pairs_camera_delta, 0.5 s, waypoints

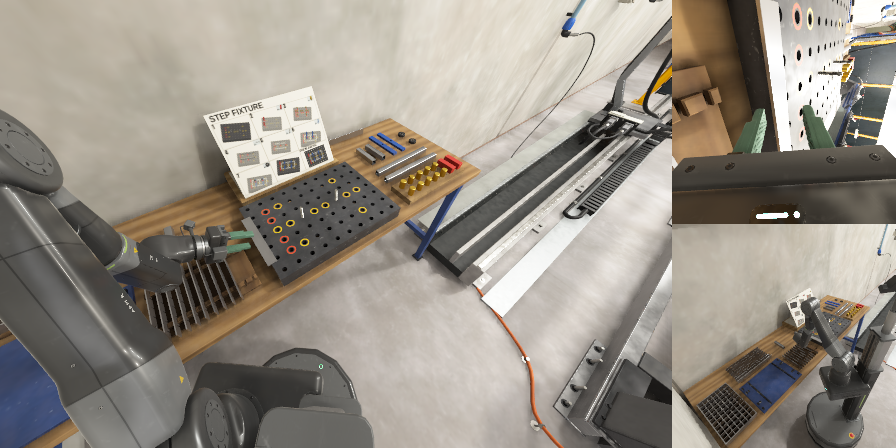R -284 53 721, 71 -9 70, 41 -76 -50, 42. Base. Head -86 52. Camera 663, 0 -62 -78

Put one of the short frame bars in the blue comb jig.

position x=-2 y=+3 z=+5 rotation rx=+2.7 ry=+3.2 rz=-2.6
